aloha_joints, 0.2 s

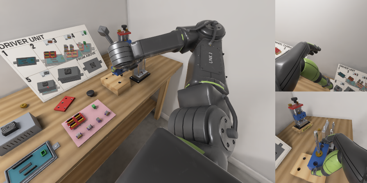R joints 133 68 -122 135 -123 104 -18, 440 -363 153, 64 -1 -77, -1 -100 0, 80, tips 14 1 125, 23 96 126, 6 96 125, -10 43 56, -22 42 51. L joints 104 56 -34 126 66 -93 106, 400 193 465, 65 -64 -41, -76 -54 -37, 96, tips 15 12 123, 21 -106 124, 4 -106 125, -13 -107 122, -28 -104 102. Torso joints 330. Base. Head -50 45. Camera 75 -62 441, 45 -54 -71, -76 -64 0
[1.820, 0.982, -0.590, 2.206, 1.155, -1.624, 1.845, 1.00, 0.015, 0.012, 0.123, 0.021, -0.106, 0.124, 0.004, -0.106, 0.125, -0.013, -0.107, 0.122, -0.028, -0.104, 0.102, 2.316, 1.185, -2.132, 2.352, -2.148, 1.818, -0.323, 0.83, 0.014, 0.001, 0.125, 0.023, 0.096, 0.126, 0.006, 0.096, 0.125, -0.010, 0.043, 0.056, -0.022, 0.042, 0.051, 0.330, 0.000, 0.000, 0.000, -0.870, 0.787]

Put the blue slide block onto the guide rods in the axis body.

[1.819, 0.983, -0.589, 2.206, 1.155, -1.624, 1.845, 1.00, 0.015, 0.012, 0.123, 0.021, -0.106, 0.124, 0.004, -0.106, 0.125, -0.013, -0.107, 0.122, -0.028, -0.104, 0.102, 2.426, 1.313, -2.085, 2.343, -2.119, 1.858, -0.518, 0.68, 0.017, 0.039, 0.120, 0.022, 0.080, 0.127, 0.006, 0.074, 0.123, -0.010, 0.044, 0.055, -0.022, 0.042, 0.051, 0.330, 0.000, 0.000, 0.000, -0.870, 0.787]
